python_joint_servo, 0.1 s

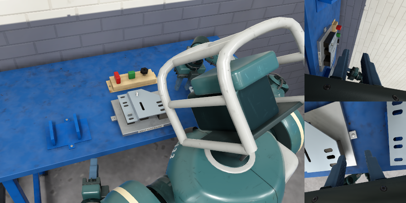R joints 46 59 -34 104 -106 97 -127, 472 -329 133, 17 14 -98, -35 -92 -19, 36. L joints 63 80 -121 144 -78 -51 -146, 345 159 162, 83 -55 1, -1 0 100, 24. Torso joints 422. Base. Camera -135 355 920, 54 -47 -70, -63 -78 3
right.servo_j([0.803, 1.026, -0.599, 1.808, -1.848, 1.698, -2.219])
right.gripper.move(0.036)
left.servo_j([1.094, 1.389, -2.113, 2.511, -1.357, -0.892, -2.553])
left.gripper.move(0.024)
torso.move(0.422)
base.move(0.000, 0.000, 0.000)

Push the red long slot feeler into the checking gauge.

right.servo_j([0.964, 0.821, -0.718, 1.597, -1.969, 1.794, -2.187])
left.servo_j([1.094, 1.389, -2.113, 2.510, -1.358, -0.891, -2.552])
